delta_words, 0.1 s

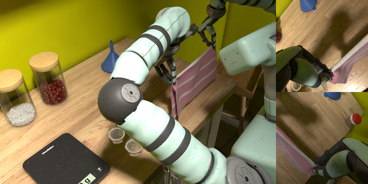R 253 508 872, 36 88 -30, -69 47 55, 0, tips 11 32 105, 18 40 105, 3 41 105. L 83 508 665, 36 88 -29, 69 -47 -55, 0, tips 14 -32 105, 18 -42 106, 5 -39 104. Camera 666, -3 64 77, 100 4 0

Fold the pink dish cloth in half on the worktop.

R left 29 down 16 away 24t506534481i497479488m502488493 L left 30 down 16 away 23t503468482i497523487m499508495
